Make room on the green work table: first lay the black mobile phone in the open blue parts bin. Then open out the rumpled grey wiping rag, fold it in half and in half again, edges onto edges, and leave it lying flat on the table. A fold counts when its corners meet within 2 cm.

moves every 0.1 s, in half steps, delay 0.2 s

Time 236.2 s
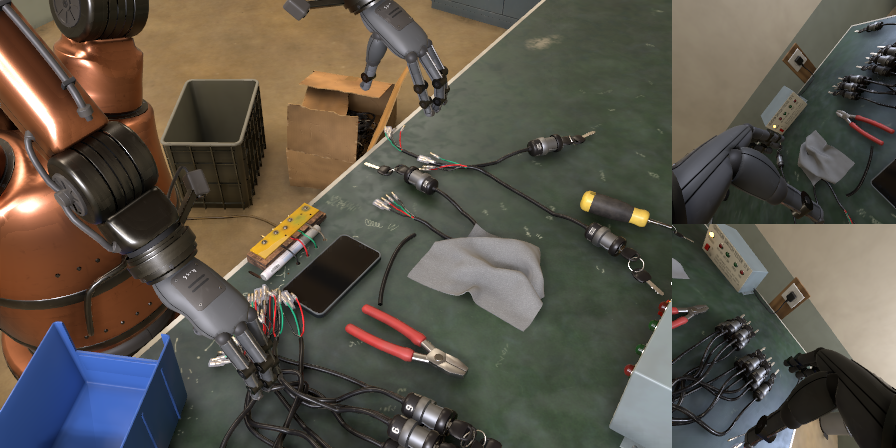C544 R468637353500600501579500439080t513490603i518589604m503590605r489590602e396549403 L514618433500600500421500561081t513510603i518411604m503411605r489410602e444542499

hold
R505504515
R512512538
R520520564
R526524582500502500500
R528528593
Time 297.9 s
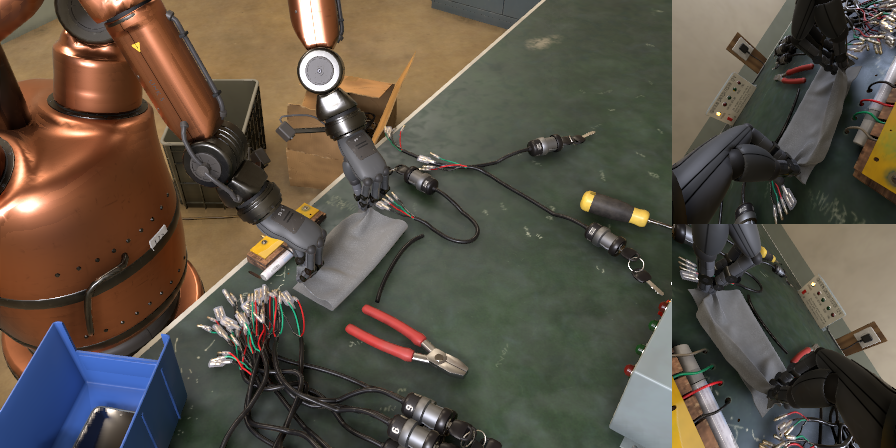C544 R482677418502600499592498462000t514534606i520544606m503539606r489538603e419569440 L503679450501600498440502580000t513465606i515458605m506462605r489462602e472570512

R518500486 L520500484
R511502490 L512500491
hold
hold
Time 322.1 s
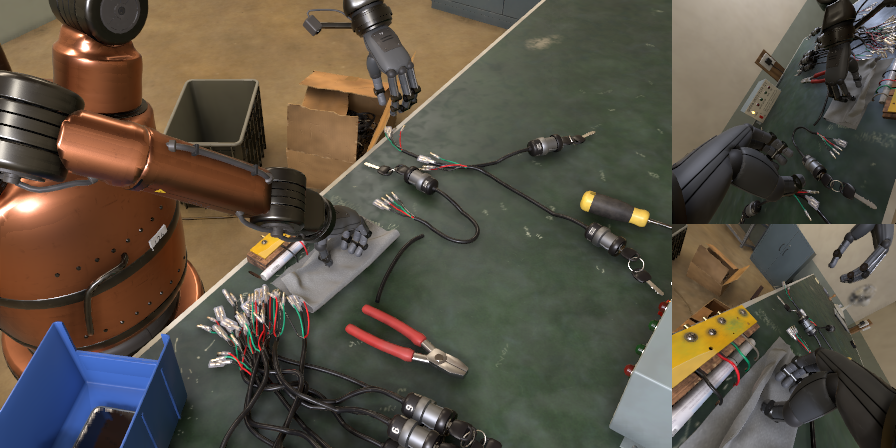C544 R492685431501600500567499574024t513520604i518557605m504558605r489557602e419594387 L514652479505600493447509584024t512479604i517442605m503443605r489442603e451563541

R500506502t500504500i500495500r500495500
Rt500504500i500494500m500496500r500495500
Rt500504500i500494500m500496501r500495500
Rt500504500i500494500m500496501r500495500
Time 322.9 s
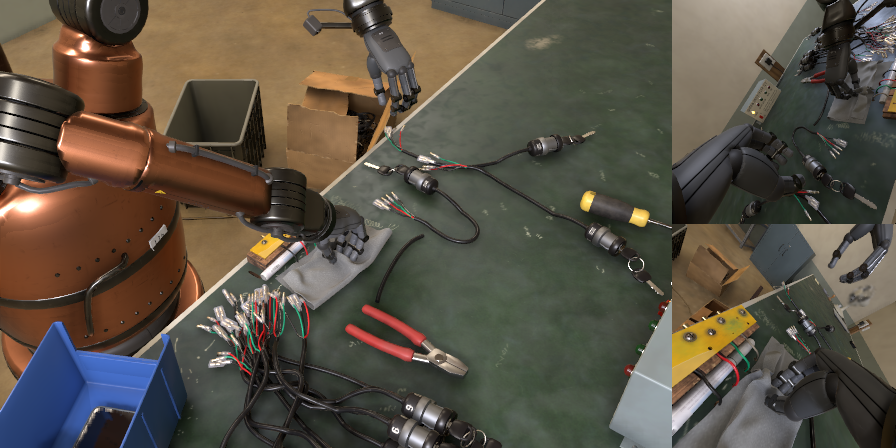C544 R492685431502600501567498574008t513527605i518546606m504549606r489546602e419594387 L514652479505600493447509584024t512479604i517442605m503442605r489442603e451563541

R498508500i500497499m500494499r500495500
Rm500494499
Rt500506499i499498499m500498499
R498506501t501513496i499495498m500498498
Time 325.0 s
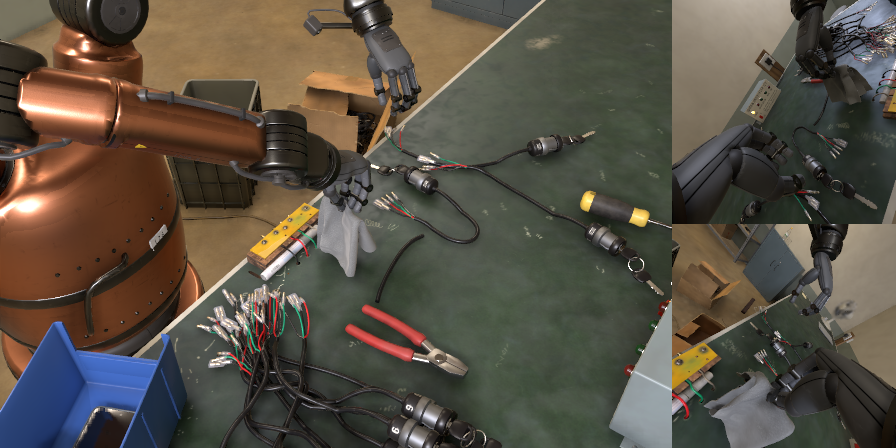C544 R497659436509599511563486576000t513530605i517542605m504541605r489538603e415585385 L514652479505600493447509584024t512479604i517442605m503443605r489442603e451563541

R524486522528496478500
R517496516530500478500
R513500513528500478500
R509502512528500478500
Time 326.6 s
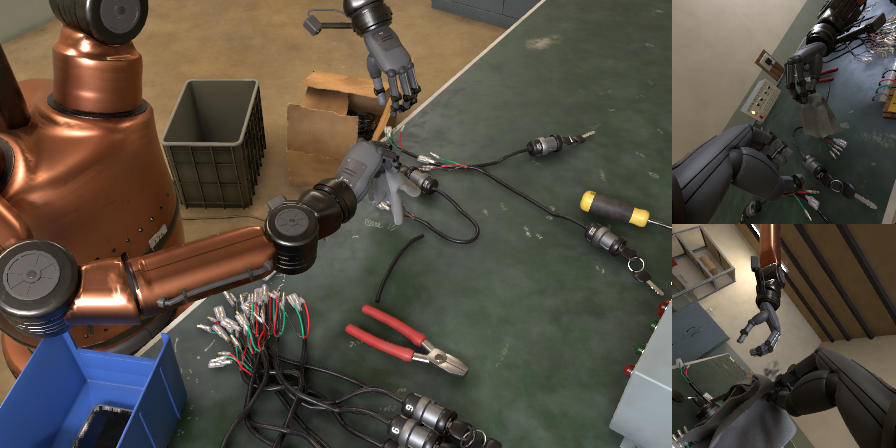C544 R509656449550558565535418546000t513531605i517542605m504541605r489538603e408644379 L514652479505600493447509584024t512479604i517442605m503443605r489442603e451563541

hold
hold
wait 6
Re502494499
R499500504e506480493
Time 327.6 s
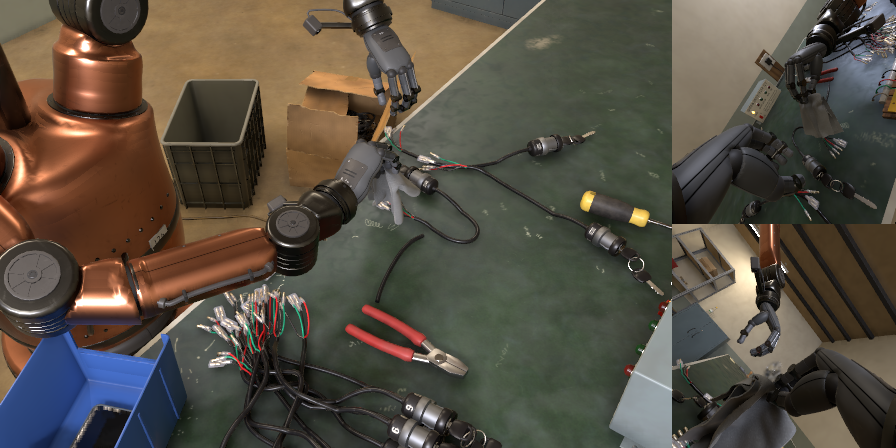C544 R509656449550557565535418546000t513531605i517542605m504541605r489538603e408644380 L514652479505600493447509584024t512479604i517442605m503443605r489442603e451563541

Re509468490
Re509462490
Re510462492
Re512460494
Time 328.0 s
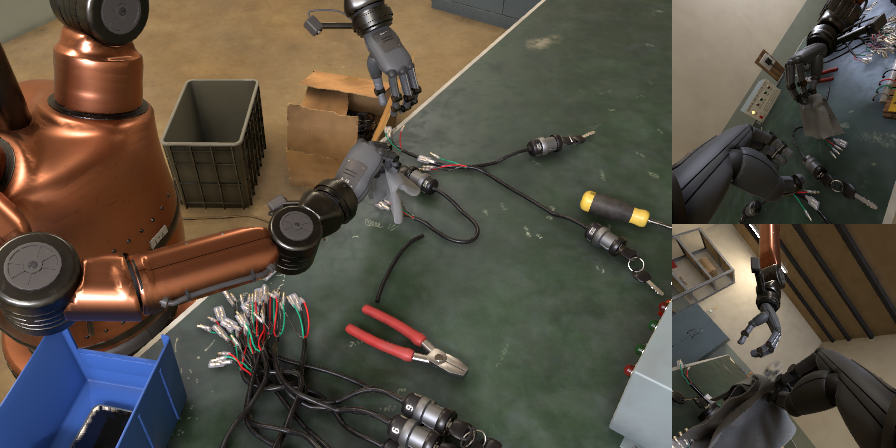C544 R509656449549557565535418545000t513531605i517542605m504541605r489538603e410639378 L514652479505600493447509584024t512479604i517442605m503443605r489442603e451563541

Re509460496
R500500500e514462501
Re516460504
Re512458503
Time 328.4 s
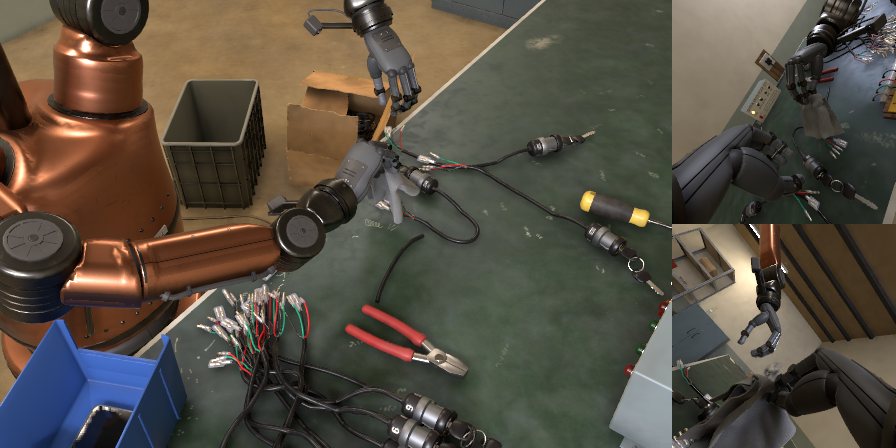C544 R509656449549557565535418545000t513531605i517542605m504541605r489538603e412630377 L514652479505600493447509584024t512479604i517442605m503442605r489442603e451563541

Re517458508
R498500501498500500500e520450513
Re521448517
Re522452521 L500500500
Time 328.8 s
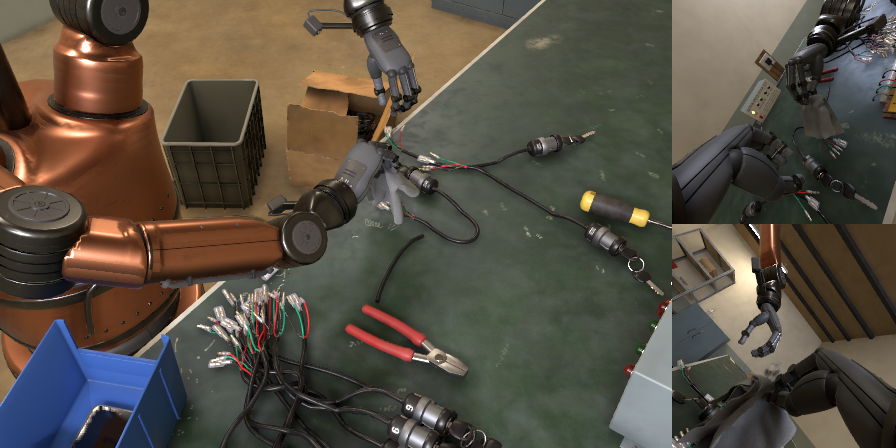C544 R509656449550557565535418546000t513531605i517542605m504541605r489538603e416620379 L514652479505600493447509584024t512479604i517442605m503443605r489442603e451563541

Re522454528
Re523454534
Re525448541
R498500501e537422564
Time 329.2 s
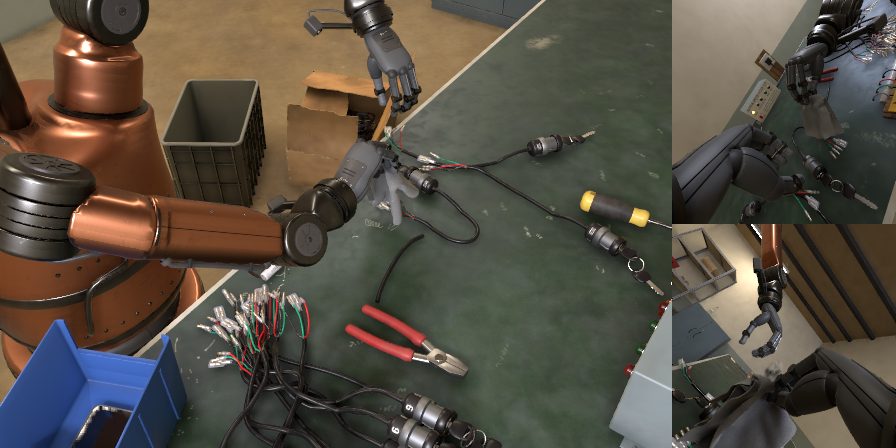C544 R509656449550558565535418546000t513531605i517542605m504541605r489538603e418614381 L514652479504600493447509584024t512479604i517442605m503443605r489442603e451563541

Re530442558
R500498500500500500500
R500498498
hold
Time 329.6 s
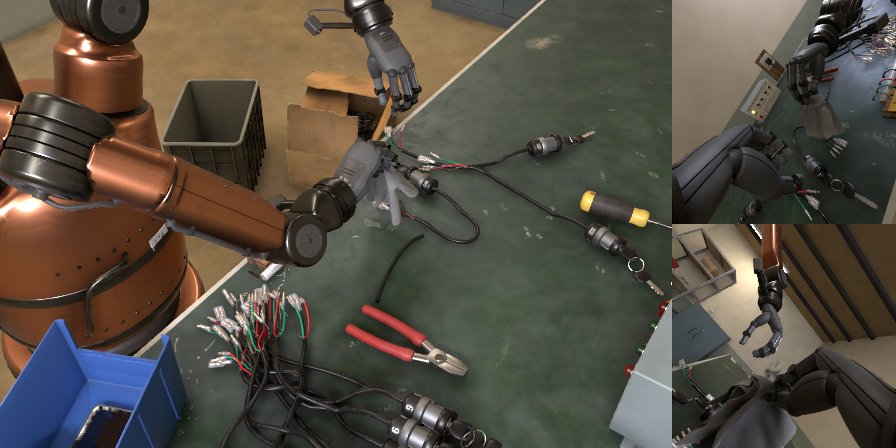C544 R509656449550557565535418546000t513531605i517542605m504541605r489538603e424603392 L514652479504600493447509584024t512479604i517442605m503443605r489442603e451563541

hold
hold
hold
hold
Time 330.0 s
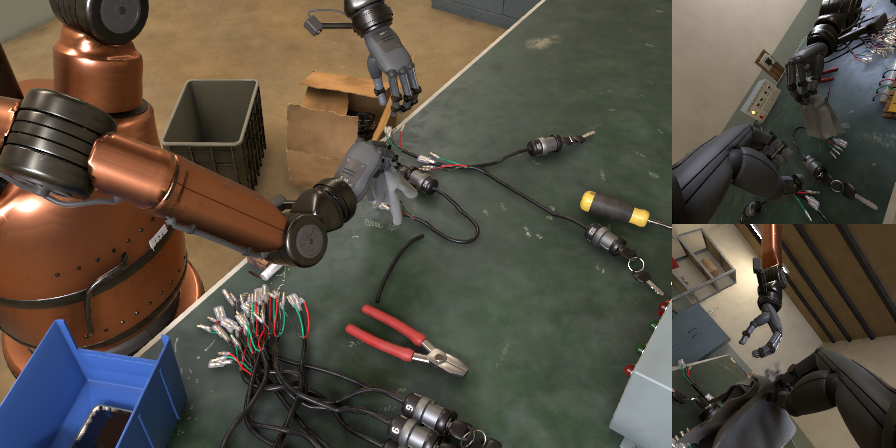C544 R509656449550557565535418545000t513531605i517542605m504541605r489538603e424603392 L514652479504600493447509584024t512479604i517442605m503443605r489442603e451563541

hold
R489510487
R480522473
R473526465498500501500
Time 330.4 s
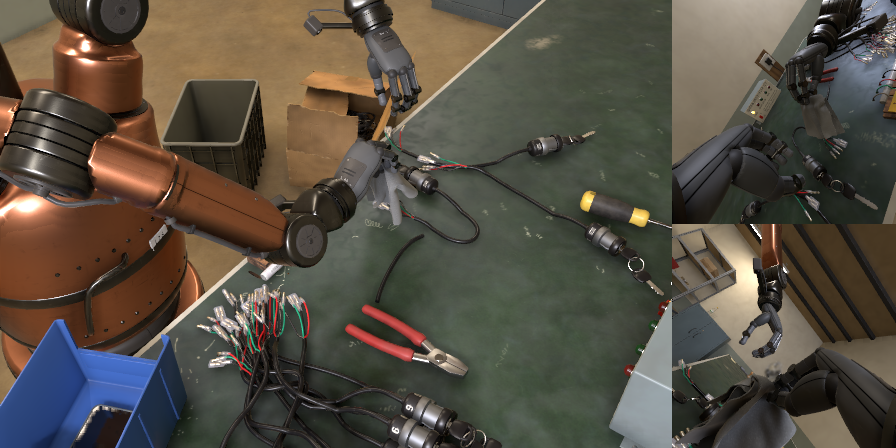C544 R508657448550558565535418546000t513531605i517542605m504541605r489538603e423603391 L514652479504600493447509584024t512479604i517442605m503443605r489442603e451563541

R471526467
R473524467497498503500
R475528467495498505500
R476532472492500506500
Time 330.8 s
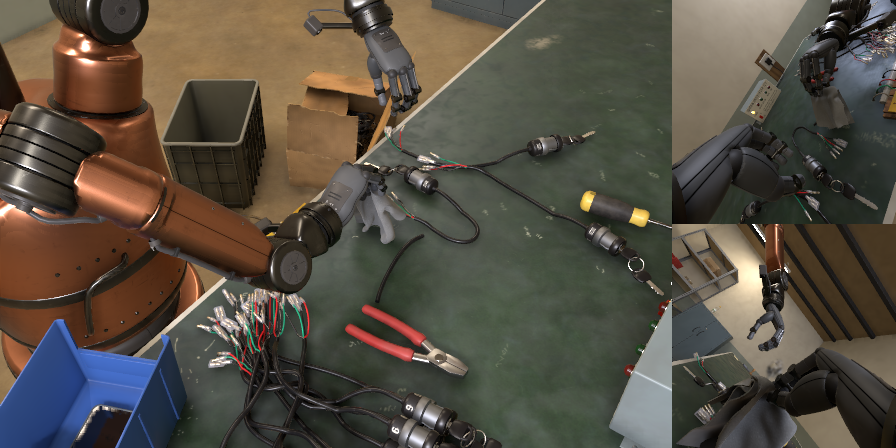C544 R503663441549559564536419547000t513531605i517542605m504541605r489538603e421604386 L514652479504600493447509584024t512479604i517442605m503443605r489442603e451563541

R477536474490500506500
R479538475490500508500e499500498
R481540477488500509500
R482538479485500513500
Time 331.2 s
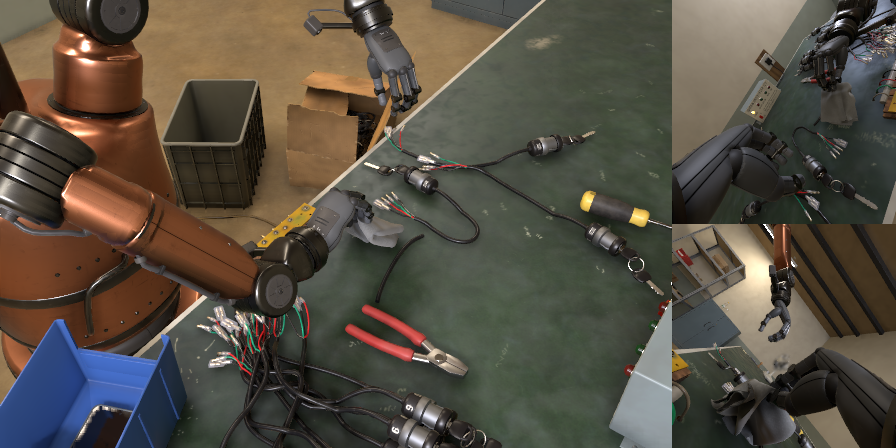C544 R498671434546566560540425552000t513531605i517542605m504541605r489538603e419604384 L514652479505600493447509584024t512479604i517442605m503443605r489442603e451563541

R482538479482500514500
R484536480480500514500
R488530483480500514500
R492518490488500509500
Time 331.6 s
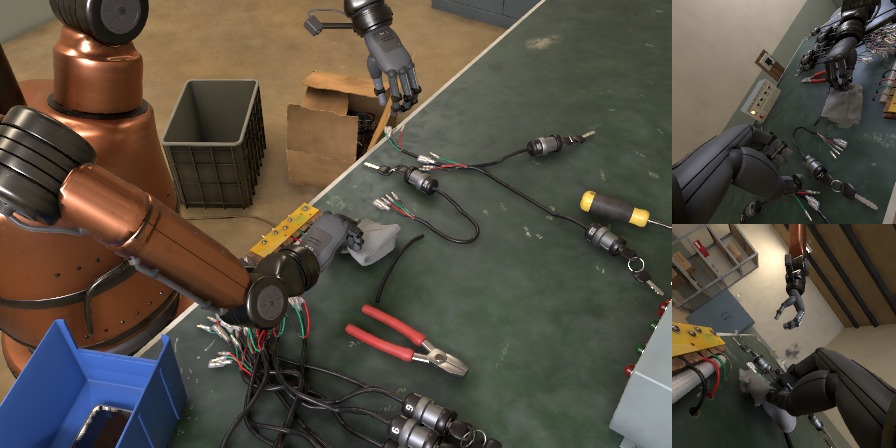C544 R494680430539577551547436561000t513531605i517542605m504541605r489538603e419603384 L514652479504600493447509584024t512479604i517442605m503443605r489442603e451563541

hold
hold
hold
R503486505500500502500
R508470510497500503500
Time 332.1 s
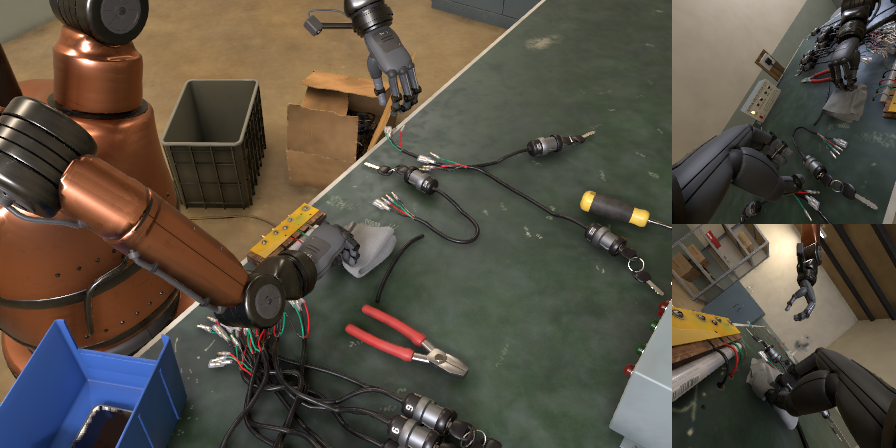C544 R493682428536581547549441564000t513531605i517542605m504541605r489538603e420601385 L514652479504600493447509584024t512479604i517442605m503442605r489442603e451563541

R511452513495500503500
R513442515495500505500
R512440511490500508500
R510442509485500513500
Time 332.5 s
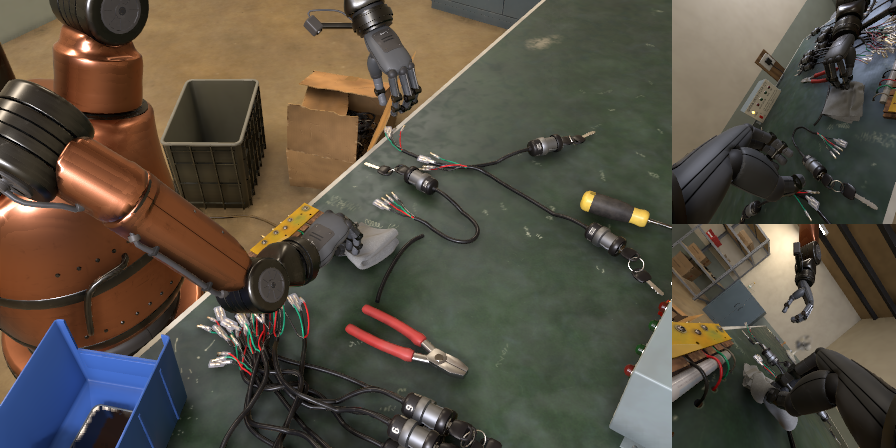C544 R495675430534583544551444566000t513531605i517542605m504541605r489538603e419593388 L514652479504600493447509584024t512479604i517442605m503443605r489442603e451563541

R507448506480500516500
R505454505477500519500
R503456503475498519500
R504456501476498517500
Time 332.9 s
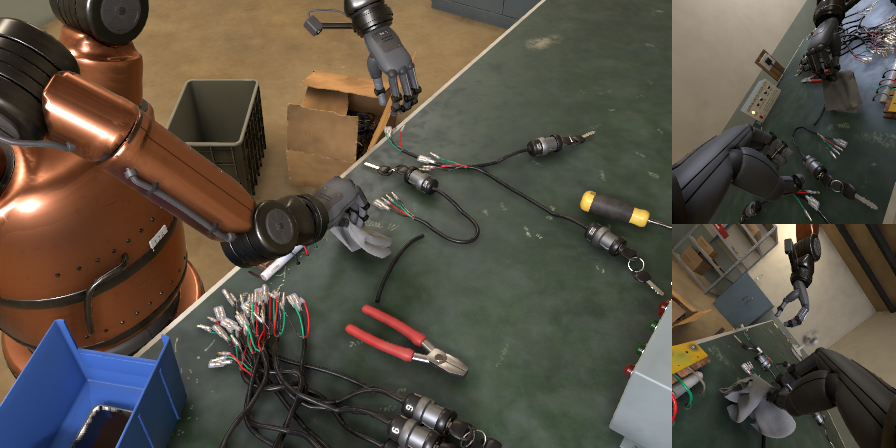C544 R496664432525591534556458572000t513531605i517542605m504541605r489538603e419579396 L514652479504600493447509584024t512479604i517442605m503442605r489442603e451563541

R502462499480500514500
R502470499485502511500
R500484498492500506500
R500494500
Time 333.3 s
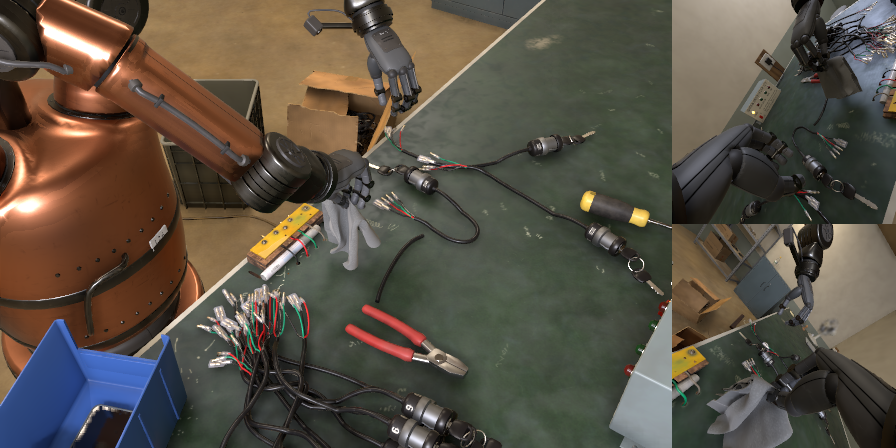C544 R496655431514597519559476577000t513531605i517542605m504541605r489538603e418571406 L514652479504600493447509584024t512479604i517442605m503443605r489442603e451563541

hold
hold
hold
hold
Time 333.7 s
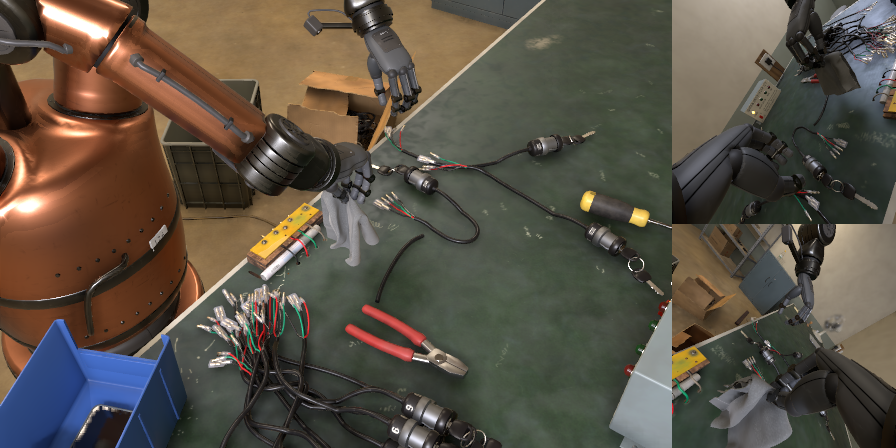C544 R497654431513598517560479578000t513531605i517542605m504541605r489538603e418570407 L514652479504600493447509584024t512479604i517442605m503443605r489442603e451563541

hold
hold
hold
hold
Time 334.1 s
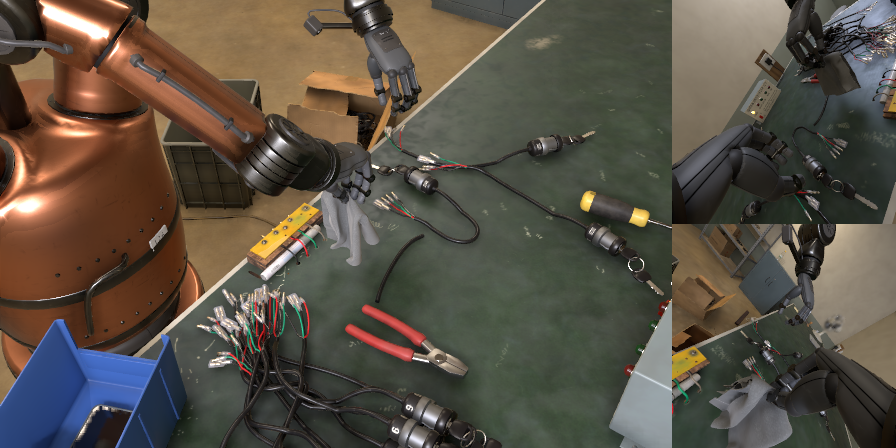C544 R497654431513598517560479578000t513531605i517542605m504541605r489538603e418570407 L514652479504600493447509584024t512479604i517442605m503443605r489442603e451563541

hold
hold
hold
hold
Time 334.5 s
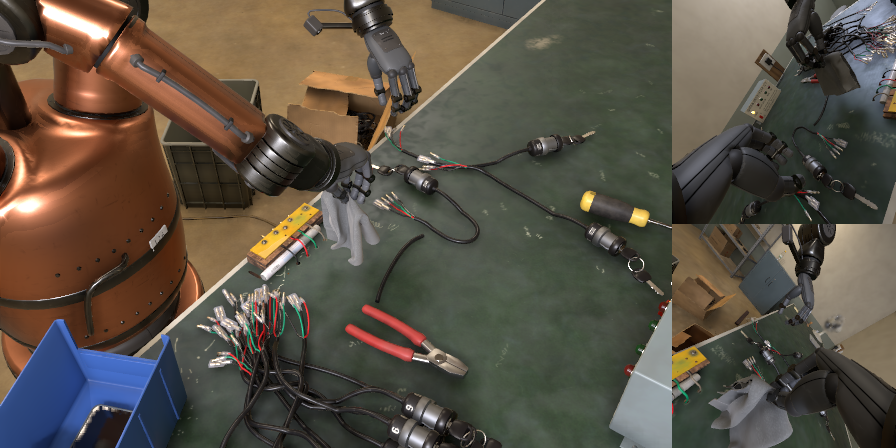C544 R497654431513598517560479578000t513531605i517542605m504541605r489538603e418570407 L514652479504600493447509584024t512479604i517442605m503443605r489442603e451563541

hold
hold
hold
R495498495492500506500
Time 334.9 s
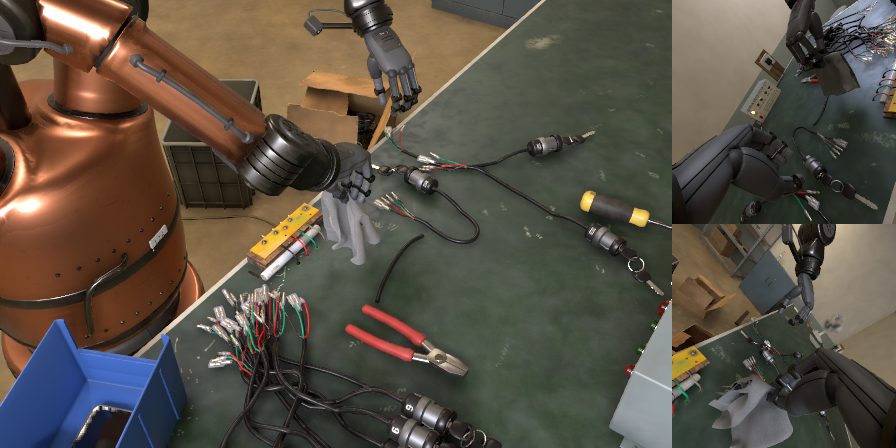C544 R497654431513598517560479578000t513531605i517542605m504541605r489538603e418570407 L514652479504600493447509584024t512479604i517442605m503443605r489442603e451563541

R492496490485500511500e502488535
R489496487480500516500
R487496485475500521500
R488496483472500522500
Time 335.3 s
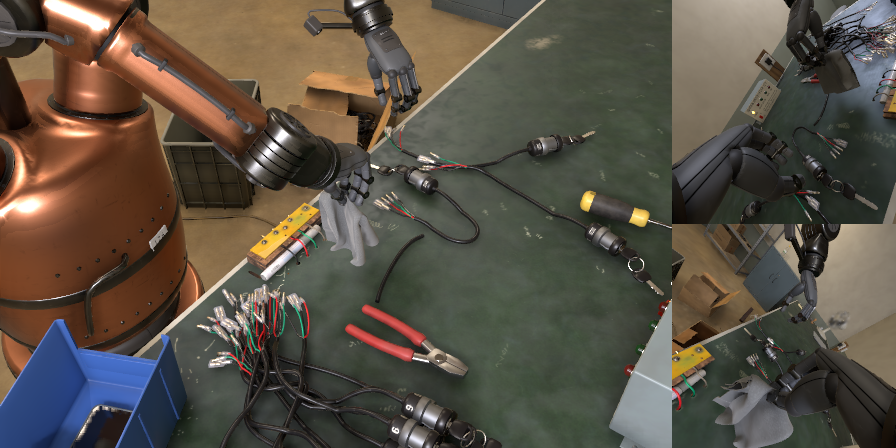C544 R495654429507599510560488579000t513531605i517542605m504541605r489538603e418568413 L514652479504600493447509584024t512479604i517442605m503442605r489442603e451563541

R486498482472500522500
R486500482473500520500
R488498483471500520500
R485500484470500522500
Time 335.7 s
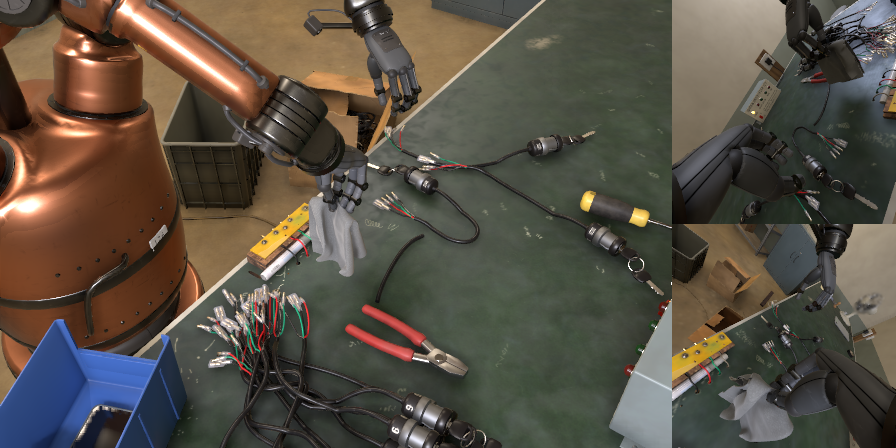C544 R492654425491599490561513578000t513531605i517542605m504541605r489538603e419568423 L514652479504600493447509584024t512479604i517442605m503443605r489442603e451563541

R487500485472500522500
R486502482472500522500
R484504480473500520500
R484506482473500520500
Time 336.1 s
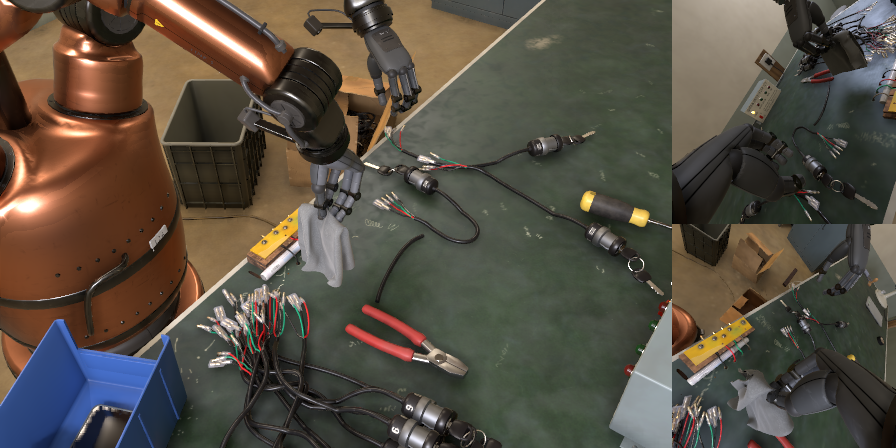C544 R489653420476592470557539573000t513531605i517542605m504541605r489538603e422572432 L514652479504600493447509584024t512479604i517442605m503443605r489442603e451563541

R486506482472498522500
R486506482472500522500
R485506484473500520500e513538532
R487508485475500519500
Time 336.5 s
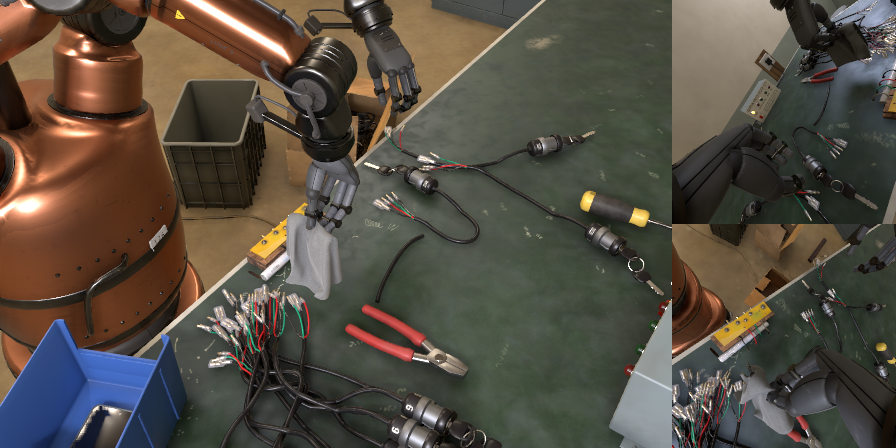C544 R485654416463579452548561563000t513531605i517542605m504541605r489538603e424578438 L514652479504600493447509584024t512479604i517442605m503443605r489442603e451563541

R490508489480500516500
R501514502
R514520518
R522524530502500499500
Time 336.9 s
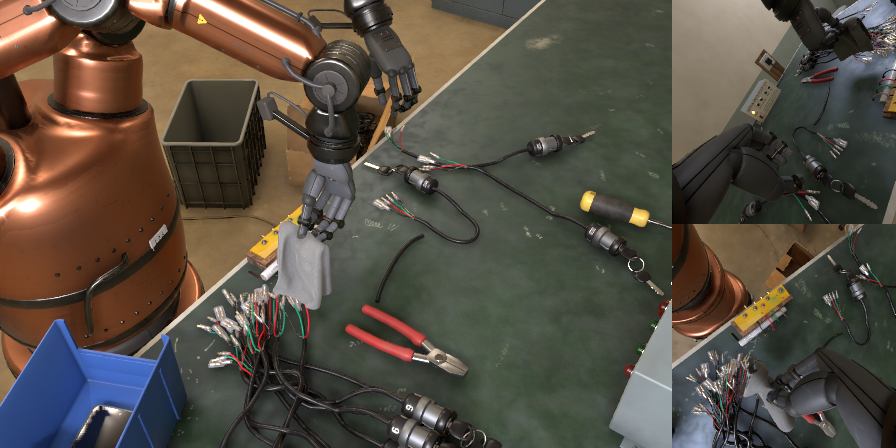C544 R482656413453565440540576551000t513531605i517542605m504541605r489538603e427586442 L514652479504600493447509584024t512479604i517442605m503443605r489442603e451563541

R525524535505498497500
R525520535510500494500
R525518533512500491500
R525518533513500489500
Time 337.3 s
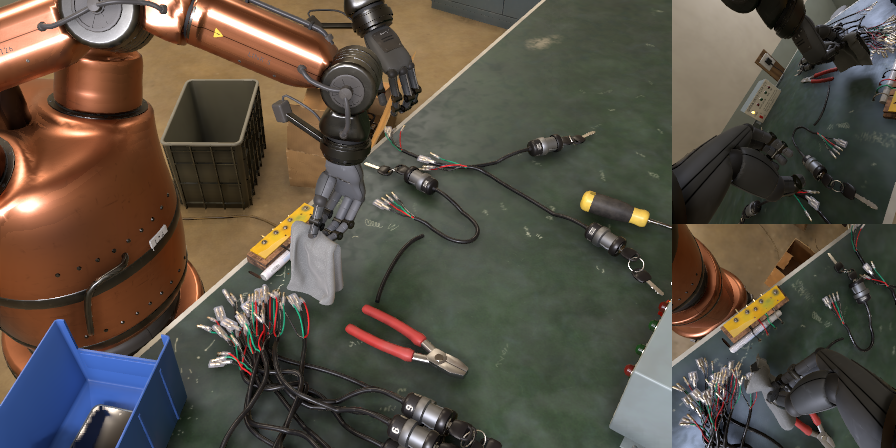C544 R487661419455567441541574553000t513531605i517542605m504541605r489538603e429593441 L514652479504600493447509584024t512479604i517442605m503442605r489442603e451563541

R525522533513500489500
R524528530512500491500
R520532527510500492500
R517536523508500494500
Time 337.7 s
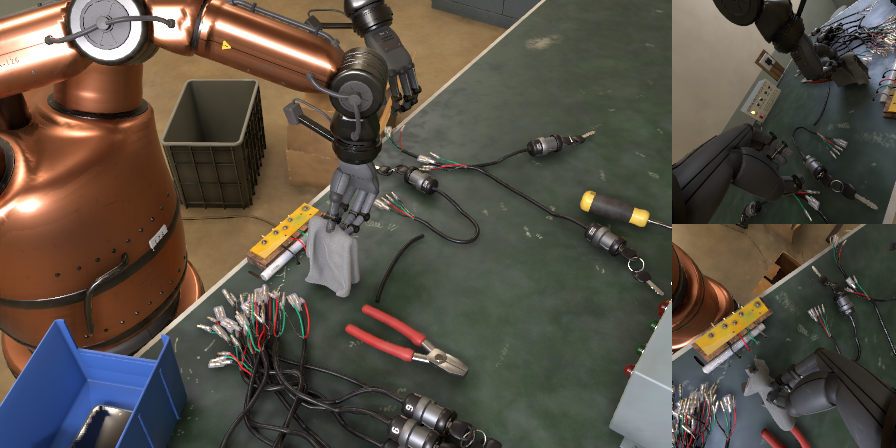C544 R493665426460575448546566559000t513531605i517542605m504541605r489538603e430597440 L514652479504600493447509584024t512479604i517442605m503443605r489442603e451563541

R518538521508500494500i499488495
R516540520510500492500
R514540520510500492500
R512538517510500492500
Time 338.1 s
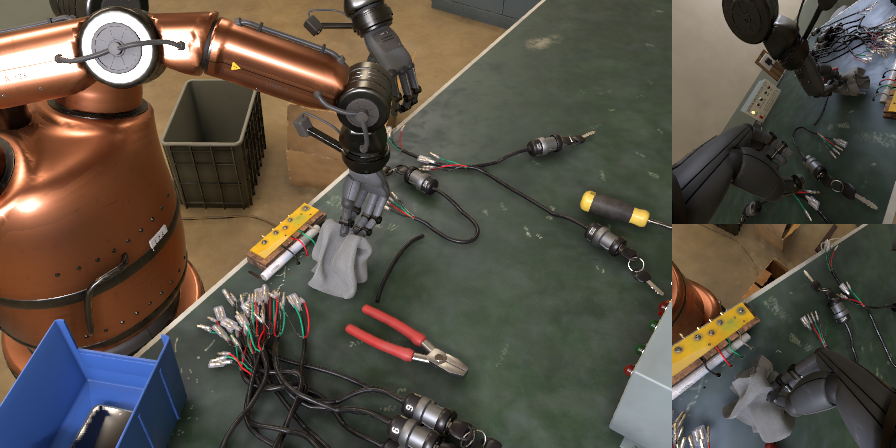C544 R497674432464580453549560563000t513531605i518542605m504541605r489538603e431603438 L514652479504600493447509584024t512479604i517442605m503443605r489442603e451563541

R511532515510500492500t502519493
R506518510
hold
Rm500495498
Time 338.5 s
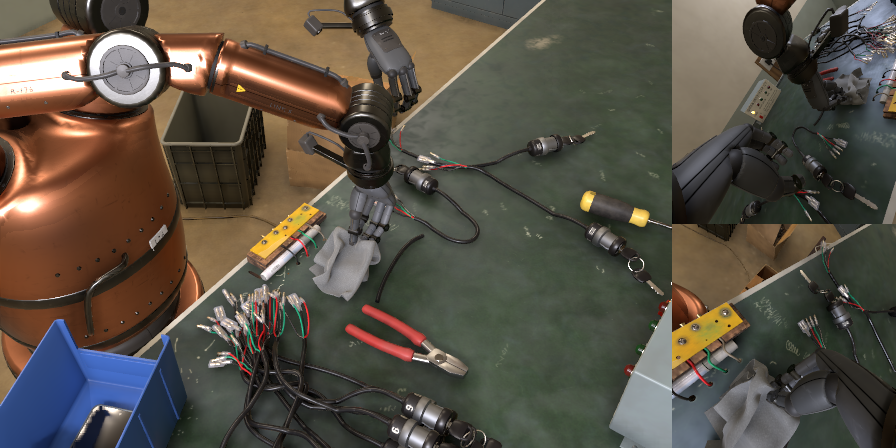C544 R500681435468585459552552567000t513531605i518542605m504541605r489538603e432607437 L514652479504600493447509584024t512479604i517442605m503443605r489442603e451563541

hold
R500500500m500495497
Rt501512495i499495497m500500498r500505500
Rt500500499i500507501m500510500r500510501
Rt500491500i499514501m500513500r499520501
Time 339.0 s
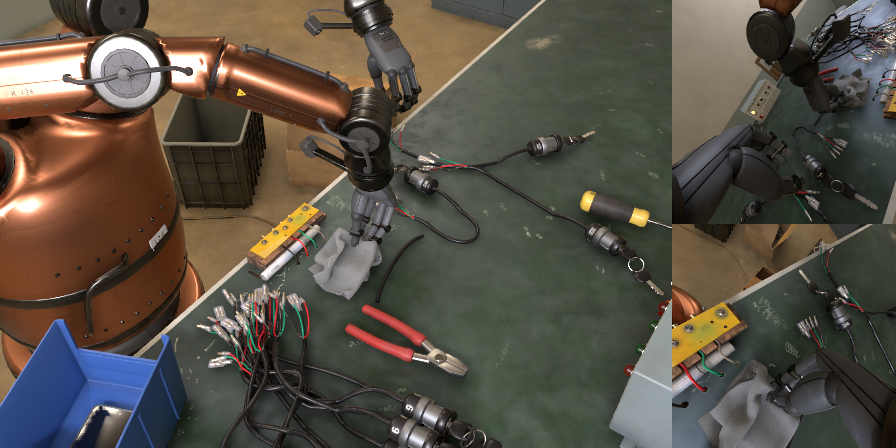C544 R500682436468585459552552568000t513531605i518542606m504541605r489539602e432608437 L514652479504600493447509584024t512479604i517442605m503443605r489442603e451563541

Rt500488500i499514500m500513500r500513500
Ri499511499m500510500r501508499
Rt500495500i500505499r501504499
hold
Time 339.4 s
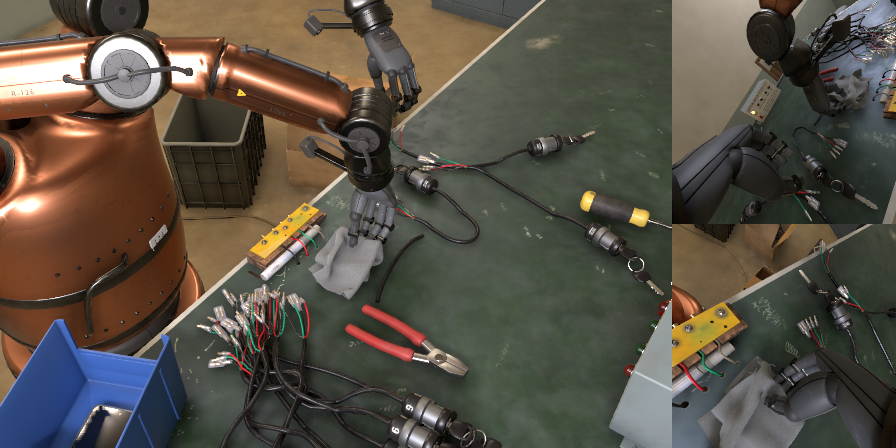C544 R500682436468585459552552568021t513522604i517556606m503555605r489555603e432608437 L514652479504600493447509584024t512479604i517442605m503443605r489442603e451563541

R500496500r500503500
R503482505
R504464507500500498500
R502454500506502493500
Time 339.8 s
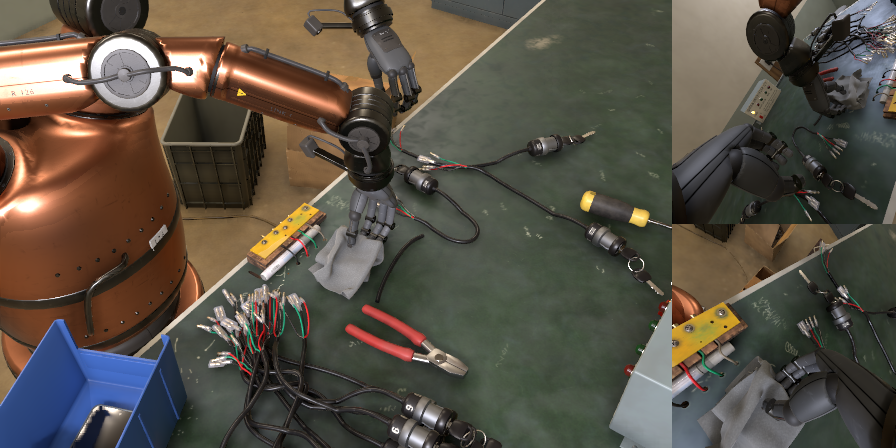C544 R500680436468585459552552567025t513521604i517558605m503558605r490558602e432607437 L514652479504600493447509584024t512479604i517442605m503443605r489442603e451563541

R496454493512506491500e488428506
R489464487518508484500e484414500
R484476482521510478500
R478482479524510477500
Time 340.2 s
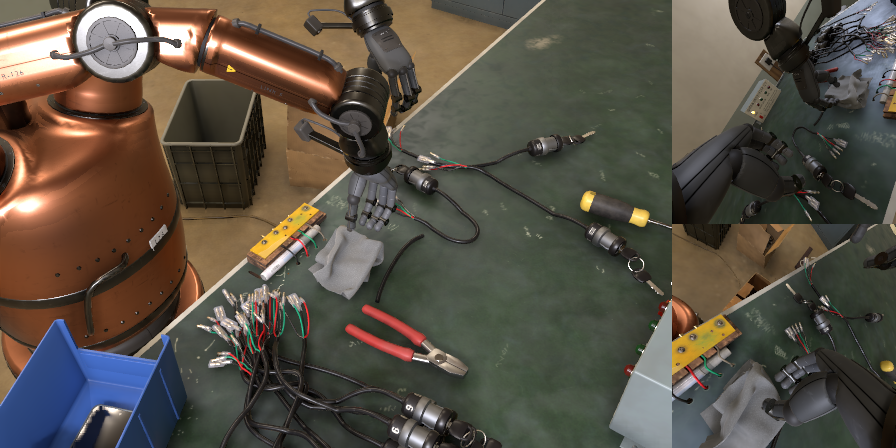C544 R500672435474591467558542569025t513521604i517558605m504558605r490558602e430593438 L514652479504600493447509584024t512479604i517442605m503443605r489442603e451563541

R477482474523510479500
R478484472523510479500
R475488474524510477500
R475492474524512477500
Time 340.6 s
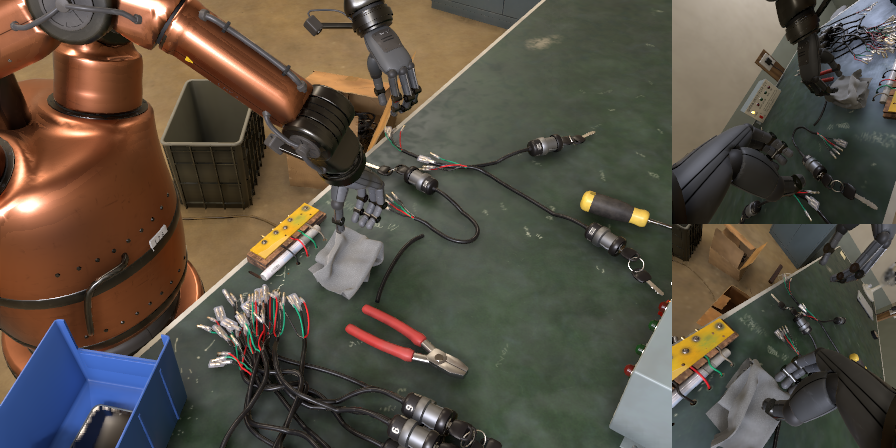C544 R496669431488598486569519570025t513521604i517558605m504558605r490558602e425577428 L514652479504600493447509584024t512479604i517442605m503442605r489442603e451563541

R475494474524512477500e469474404
R472498471522514476500
R470504470520516478500
R472508471517516479500
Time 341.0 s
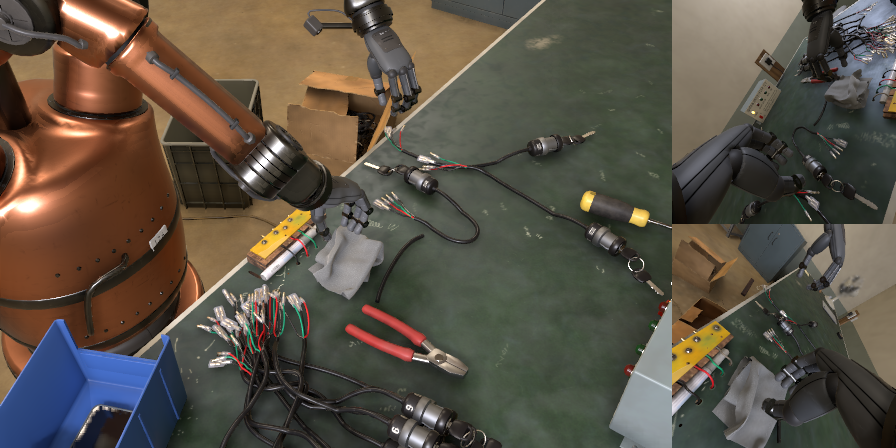C544 R491668426505600503576494564025t513521604i517558605m504558605r490558602e417570406 L514652479504600493447509584024t512479604i517442605m503443605r489442603e451563541

R475510476515514481500e452536380
R475508482512510484500e464532418
R480508487509508488500e480514463
R488506489506506491500e493504488
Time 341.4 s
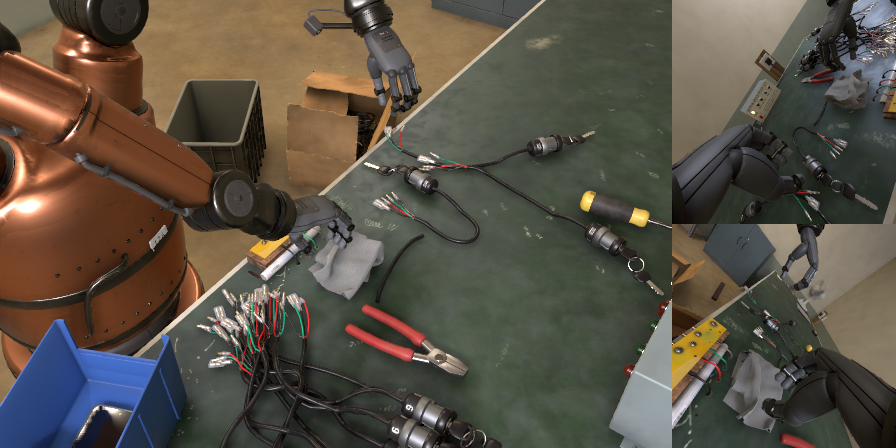C544 R486669421519597513581477554025t513521604i517558605m504558605r490558602e408576382 L514652479504600493447508584024t512479604i517442605m503443605r489442603e451563541

R496502493503504495500e499500498
hold
hold
hold
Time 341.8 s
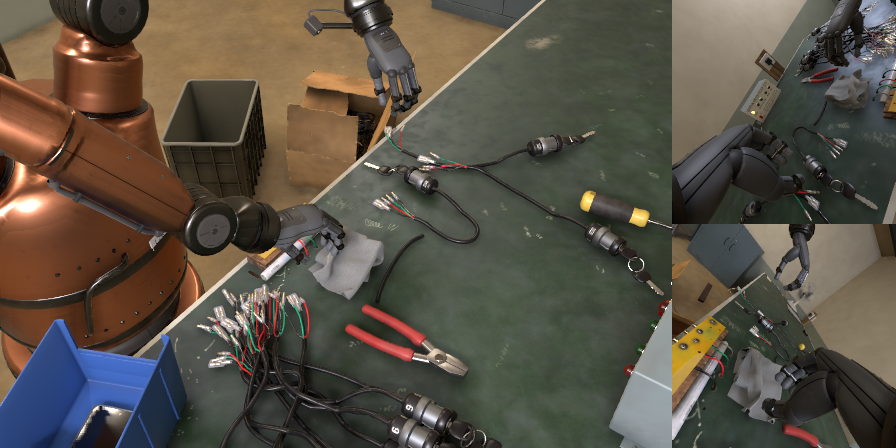C544 R484670419524596515581472551025t513521604i517558605m504558605r490558602e407576381 L514652479504600493447509584024t512479604i517442605m503443605r489442603e451563541

R500500502500508502500t500503500i500499500r500498500e509486523
R500502502501516504500t500509498i500496499m500498499e518472547
R501502504501524504500t500504499i500498500m500499500e526464572
R501502502499532506500t501509498i500495499m500497500
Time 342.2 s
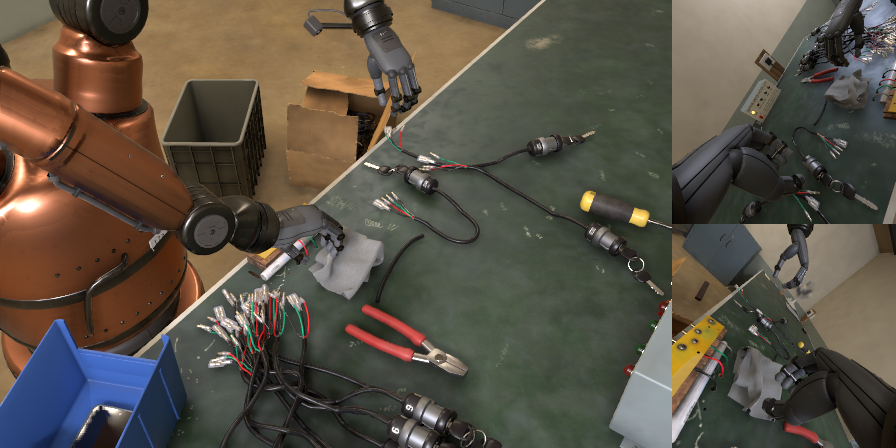C544 R484671419523596514585473546021t513523604i517557605m504558605r490557602e409574386 L514652479505600493447509584024t512479604i517442605m503442605r489442603e451563541

R502500500499534506500t500499500i500501500m500501500e524468584
R500500500501534506500t500496501m500499500e521474585
R500502500501534506500
R502502500499534506500i500501501e517486588
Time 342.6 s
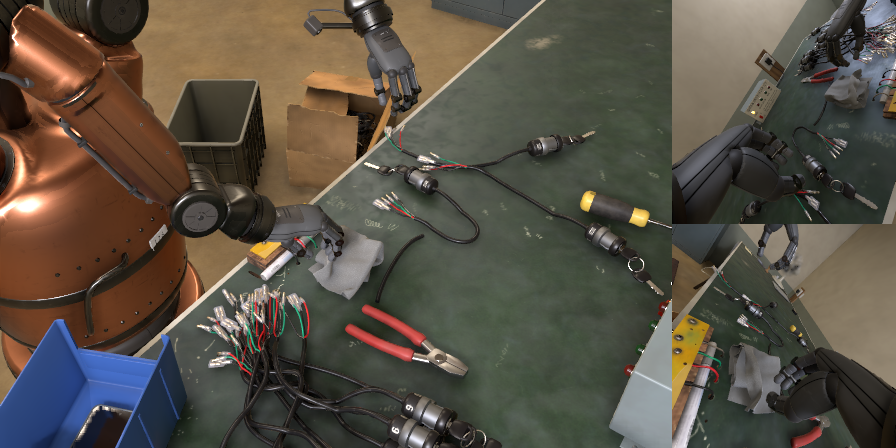C544 R485671419522597509594476524016t513527603i517555605m504557605r490556602e414567403 L514652479505600493447509584024t512479604i517442605m503443605r489442603e451563541

R502502500499534506500
R501502502501536506500e512496597
R500504500500536508500e511504620
R500504502498534508500e508516635
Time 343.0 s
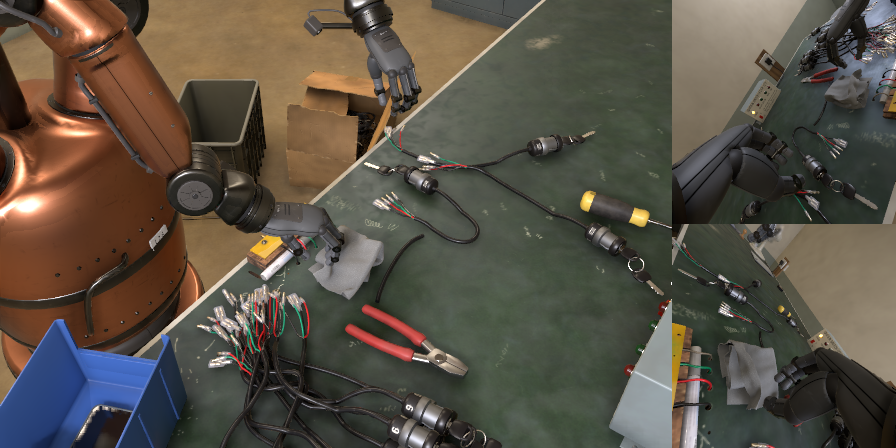C544 R485672419519598505598481499020t513523604i517556606m504556605r490556602e417565421 L514652479504600493447509584024t512479604i517442605m503443605r489442603e451563541

R501502502499534506500e501524630
R502500500499534506500e497530612
R502500499499536506500
R502502500499536506500
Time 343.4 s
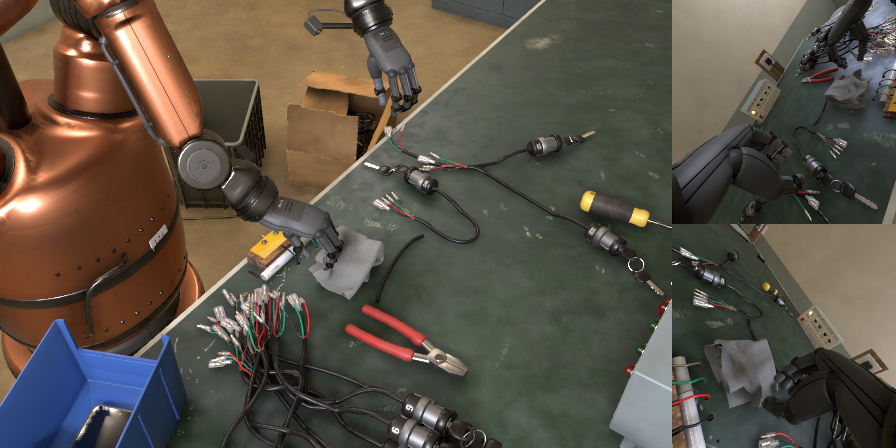C544 R485672419515599501595486474020t513523604i517556606m504556605r490556602e417569447 L514652479504600493447509584024t512479604i517442605m503443605r489442603e451563541

R502504500501534504500
R502502500501534504500
R500502500499534506500
R502504500498534508500
